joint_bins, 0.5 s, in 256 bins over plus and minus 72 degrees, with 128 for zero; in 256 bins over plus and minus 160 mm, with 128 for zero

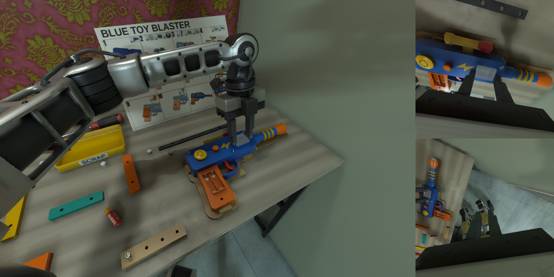R joints -6 132 34 111 -42 94 -127, 321 -269 287, 0 0 -100, -26 -97 0, 15. L joints 85 14 -82 75 -82 93 -79, 458 -3 60, -20 -17 -96, 63 -78 0, 41. Torso joints 304. Base. Head 12 45. Camera 119 17 379, 69 15 -71, 21 -98 0

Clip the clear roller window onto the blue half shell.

128 128 128 128 128 128 128 36 129 128 129 128 129 129 129 74 128 128 128 128 128 128
